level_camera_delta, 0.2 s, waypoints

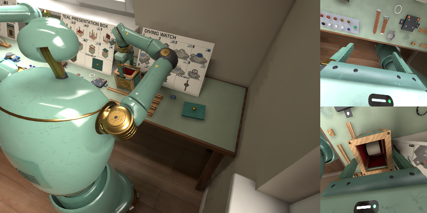R -176 622 812, 0 100 0, 41 0 91, 99. L -563 540 812, 0 100 0, 91 0 -42, 110. Base. Camera 749, 1 76 65, 100 -2 0

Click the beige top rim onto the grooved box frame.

R499505502500500500490 L500500500 B500500500
